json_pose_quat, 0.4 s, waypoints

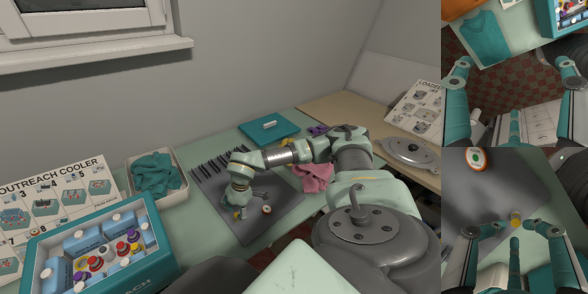R 346 -333 92, 0 0 -100, -16 99 0, 32, tips 0 -24 146, 21 12 146, -21 12 147. L 412 465 542, 0 0 -100, 0 -100 0, 142, tips 0 82 147, 71 -41 147, -71 -41 147. Base. Head -38 41. Camera 91 -52 731, 59 -46 -66, -62 -79 0
{"right": {"position": [0.346, -0.333, 0.092], "rotation": [0.001, 0.078, -0.997, 0.001], "gripper": 0.032, "thumb": [0.000, -0.024, 0.146], "index": [0.021, 0.012, 0.146], "middle": [-0.021, 0.012, 0.147]}, "left": {"position": [0.412, 0.465, 0.542], "rotation": [0.000, 1.000, 0.000, -0.001], "gripper": 0.142, "thumb": [0.000, 0.082, 0.147], "index": [0.071, -0.041, 0.147], "middle": [-0.071, -0.041, 0.147]}, "base": [0.000, 0.000, 0.000], "head": [-0.665, 0.720]}

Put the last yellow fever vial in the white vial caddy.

{"right": {"position": [0.345, -0.328, 0.068], "index": [0.020, 0.012, 0.146], "middle": [-0.021, 0.012, 0.146]}, "head": [-0.662, 0.720]}
